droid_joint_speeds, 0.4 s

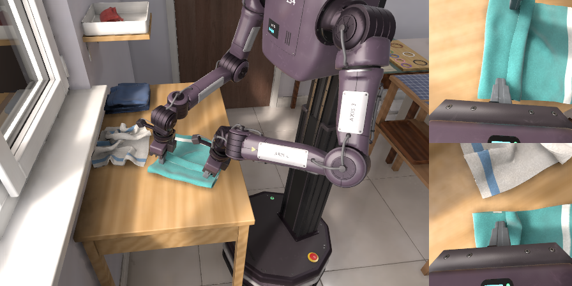R joints 13 7 -28 78 -11 -86 78, 490 -118 785, 9 -17 -98, -64 -76 7, 0. L joints 13 30 -57 100 -36 -51 59, 364 9 786, 24 -29 -93, -64 -76 7, 0. Torso joints 824. Base. Camera 633 753 1577, -29 -72 -64, -93 37 0

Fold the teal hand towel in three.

[-0.10, 0.05, 0.05, 0.12, -0.02, -0.01, -0.03, 1.00, -0.02, -0.05, -0.07, 0.02, 0.09, -0.07, -0.02, 1.00, 0.000, 0.000, 0.000, 0.000]
